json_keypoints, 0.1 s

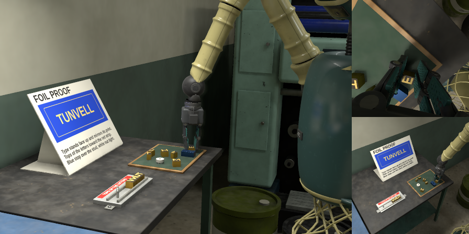R 571 -185 37, 1 0 -100, -100 -8 -1, 25. Base. Camera 632 1560 536, 0 -98 -22, -100 -1 2
{"arm": {"points": [569.7, -185.1, 157.3, 593.2, -183.4, 37.5, 548.3, -186.8, 37.1]}, "base": [0.0, 0.0, 0.000]}

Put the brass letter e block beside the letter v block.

{"arm": {"points": [569.8, -185.3, 166.0, 588.6, -184.0, 46.2, 553.3, -186.7, 45.9]}, "base": [-0.1, 0.0, 0.000]}
